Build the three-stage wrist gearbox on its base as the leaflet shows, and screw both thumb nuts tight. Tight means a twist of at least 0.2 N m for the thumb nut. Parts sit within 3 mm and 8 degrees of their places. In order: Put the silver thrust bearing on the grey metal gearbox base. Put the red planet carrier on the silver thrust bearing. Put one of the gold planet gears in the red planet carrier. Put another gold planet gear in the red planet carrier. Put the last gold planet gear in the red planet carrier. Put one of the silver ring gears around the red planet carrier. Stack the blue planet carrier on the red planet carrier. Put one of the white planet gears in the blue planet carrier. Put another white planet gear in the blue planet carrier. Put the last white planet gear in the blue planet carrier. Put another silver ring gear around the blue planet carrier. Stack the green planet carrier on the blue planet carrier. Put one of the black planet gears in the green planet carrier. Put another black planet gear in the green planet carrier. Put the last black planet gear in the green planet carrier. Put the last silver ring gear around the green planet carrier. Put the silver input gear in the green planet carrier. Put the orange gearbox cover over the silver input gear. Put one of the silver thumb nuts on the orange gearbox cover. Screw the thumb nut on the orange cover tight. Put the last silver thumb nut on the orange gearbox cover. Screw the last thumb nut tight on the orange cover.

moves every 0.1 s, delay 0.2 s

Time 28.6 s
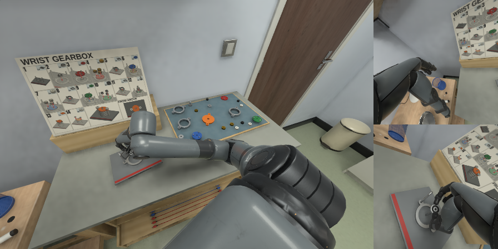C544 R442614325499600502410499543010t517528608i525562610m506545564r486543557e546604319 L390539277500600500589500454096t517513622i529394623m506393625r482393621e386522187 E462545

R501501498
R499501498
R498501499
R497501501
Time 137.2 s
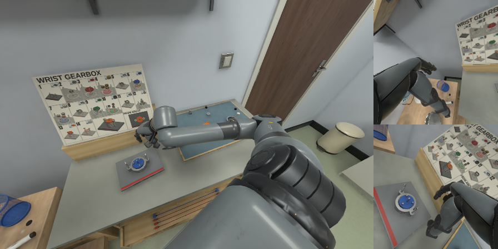C544 R458616340497600503415496552036t517512613i527585621m506543575r487540566e571580328 L390540277500600500589500454096t517513622i529394623m506393625r482393621e386522186 E462545

R537505533501506500500t500505499i499490498
R537506533501506500500t500503500i499495500
R538506533500506499500i499495500
R538505532500506499500i500498500
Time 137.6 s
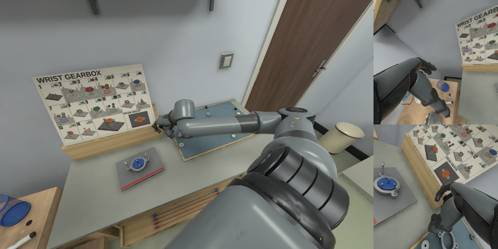C544 R475618355497600504420495559018t517523607i526572609m506543575r487540566e586569323 L390540277500600500589500454096t517513622i529394623m506393625r482393621e386522186 E462545

R538505531500506500500t500501500
R539506530500506500500t500499500i500498500e512471490
R539506530500506500500t501503499i500496498m500500498r500501499e508471491 Le499502501
R540505530500506500500t500501500i500499500m500501500r500500501
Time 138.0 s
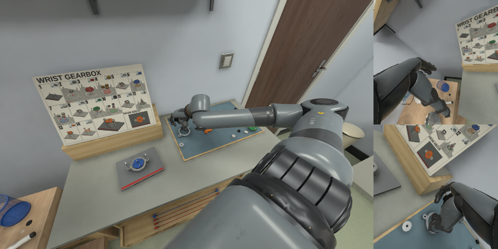C544 R491620369497600504425495566015t517524608i526567609m506543575r487540566e594557318 L390540277500600500589500454096t517513622i529394623m506393625r482393621e386522186 E462545

R541505529501506500500i500501500m500500501r500500501
R541506528501506500500m500500501r500500501
R541506527500507500500
R542506526500507500500
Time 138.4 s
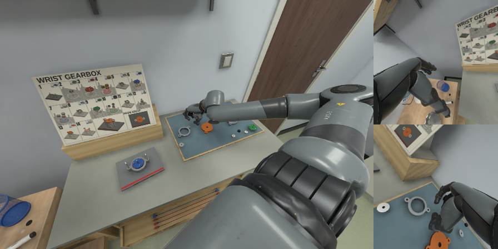C544 R509623383497600505431495573012t517526607i526566609m506544574r487540567e597545314 L390540277500600500589500454096t517513622i529394623m506393625r482393621e386523187 E462545

R543506526500506499500
R543506525500506499500
R543505524501506500500
R544505522501506500500
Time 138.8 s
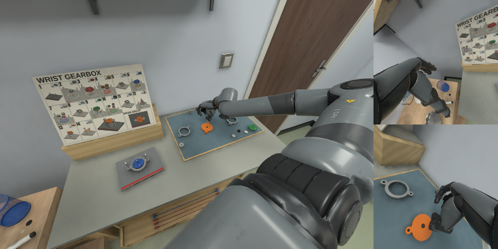C544 R527625395497600505439495579013t517525608i526567609m506544575r487540567e597541312 L390540277500600500589500454096t517513622i529394623m506393625r482393621e385523187 E462545

R545505522500506500500e494489504
R546506521500506500500e494492505
R546505522501506499500
R546506521500506499500
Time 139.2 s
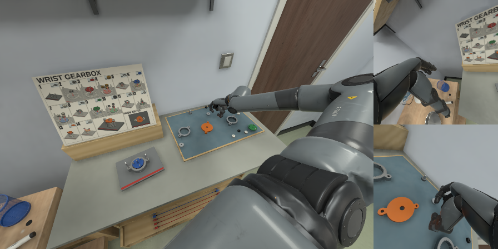C544 R546627405497600506446494584013t517525608i526567609m506544575r487540567e596538312 L390539277500600500589500454096t517513622i529394623m506393625r482393621e385523187 E462545

R546506520500506500500
R546506520500505500500
R545506520500505499500
R542508518500505499500
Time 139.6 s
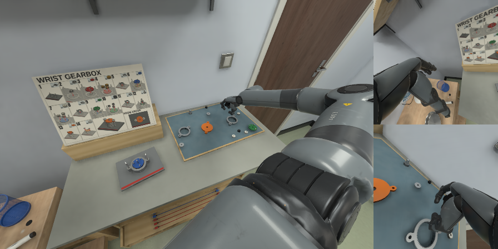C544 R567630415498600506454493589013t517525608i526567609m506544575r487540567e599546312 L390540277500600500589500454096t517513622i529394623m506393625r482393621e386523187 E462545

R537509516501505499500
R527510512501505500500
R517510508500504500500
R508507504500503499500
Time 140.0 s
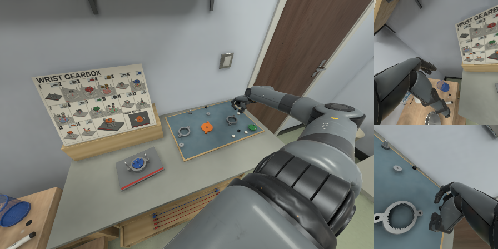C544 R585633423498600507461493592013t517525608i526567609m506544575r487540567e597560313 L390539277500600500589500454096t517513622i529394623m506393625r482393621e386523187 E462545

hold
hold
R500499499
hold
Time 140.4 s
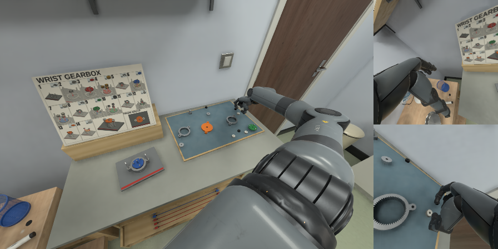C545 R590636425499600506465494593013t517525608i526567609m506544575r487540567e595564315 L390539277500600500589500454096t517513622i529394623m506393625r482393621e385523187 E462545

R500501500
R500509501
R500517501501500501500
R500519500
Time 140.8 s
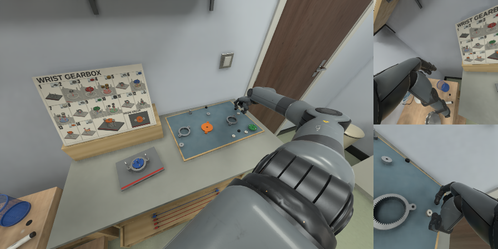C544 R590636425499600507465494593013t517525608i526567609m506544575r487540567e595564315 L390539277500600500589500454096t517513622i529394623m506393625r482393621e385523187 E462545

R500516500
R501510500
hold
hold
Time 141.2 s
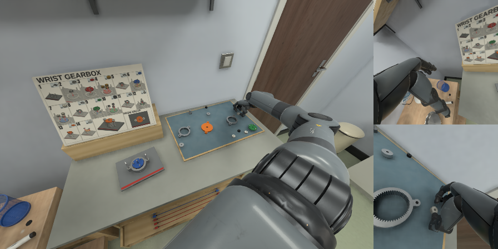C545 R590644425498600507465493593013t517525608i526567609m506544575r487540567e593570315 L390539277500600500589500454096t517513622i529394623m506393625r482393621e385523187 E462545

hold
Rt500505500i500495500
hold
hold
Ri499495500
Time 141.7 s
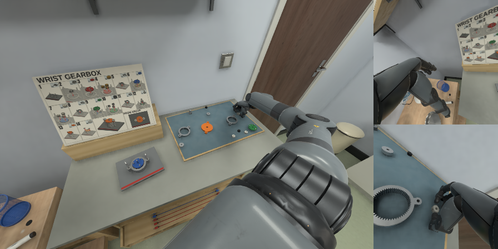C544 R590645425498600507465492593013t517525608i526567609m506544575r487540567e592570316 L390540277500600500589500454096t517513622i529394623m506393625r482393621e386523187 E462545

Rt500501500i500495500
Rt500502500
Rt501501499i500498499r500500499
Rt501505497i500496497m500500497r500500497
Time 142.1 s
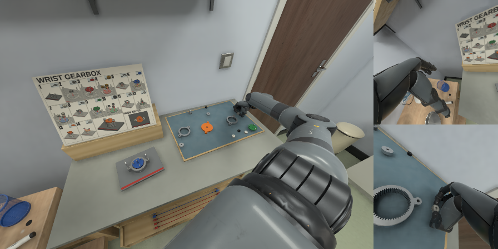C544 R590645425498600507465492593005t517530608i525560609m506544575r487540567e592570316 L390539277500600500589500454096t517513622i529394623m506393625r482393621e386523187 E462545

Rt501508496i499493495
Rm500500497r500500497
Rt501510497i499491496m500500497r500500497
Rm500500497r500500497
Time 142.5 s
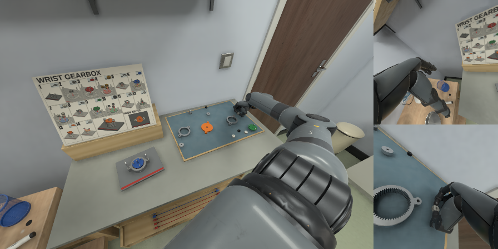C544 R590645425498600507465492593004t517531607i525559608m506544573r487540564e592570316 L390539277500600500589500454096t517513622i529394623m506393625r482393621e385523187 E462545

R500499500m500500497r500500497e499509497
Ri499490495m500500497r500500497e497519495
Re496521494
Rt503509496m500500497r500501497e494520496
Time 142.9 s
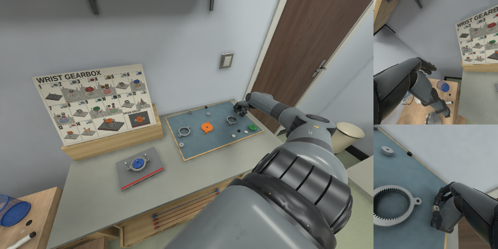C544 R590644425498600508465492593003t516532607i525559609m506544569r487540561e592572315 L390540277500600500589500454096t517513622i529394623m506393625r482393621e386523187 E462545

R500499500e491521497
R501498500m500500497e490520498
R500494499500499499500e495511498
R498486499500498499500m500501498r500501499
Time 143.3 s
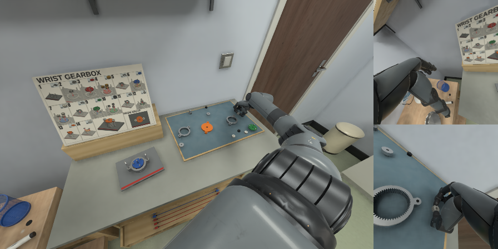C544 R590645425498600507465493593003t516531607i525559609m506544566r487541558e589581313 L390540277500600500589500454096t517513622i529394623m506393625r482393621e385523187 E462545

R490480494500495500500
R480479486500492500500
R470483478500490500500
R461488473500489500500
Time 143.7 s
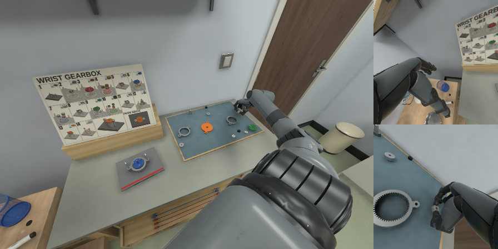C545 R588640424498600507461493592004t516531607i525559609m506545564r487542557e590583311 L390540277500600500589500454096t517513622i529394623m506393625r482393621e386523186 E462545

R457492471500488501500
R456494470499488501500
R456495470499488501500
R456495470499488500500
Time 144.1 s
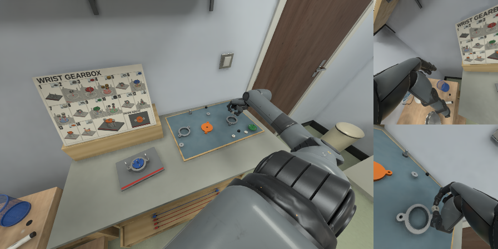C544 R572634413498600508447492584004t516531607i525559609m506545563r486542556e597584301 L390540277500600500589500454096t517513622i529394623m506393625r482393621e385523187 E462545

R457495470499487501500
R457496469499487501500
R456495470499487501500
R456495470500486501500e503497497
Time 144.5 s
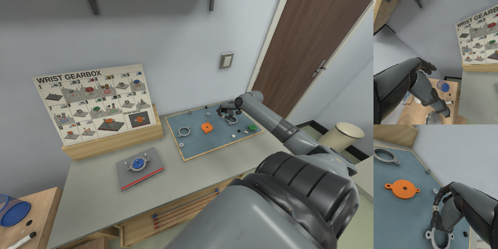C544 R553631400497600506432493573004t516531607i525559609m506545563r486542556e600585295 L390540277500600500589500454096t517513622i529394623m506393625r482393621e386523187 E462545

R456495470500486500500e502497500
R457495470499487500500
R457494471499487501500
R457494471499486501500
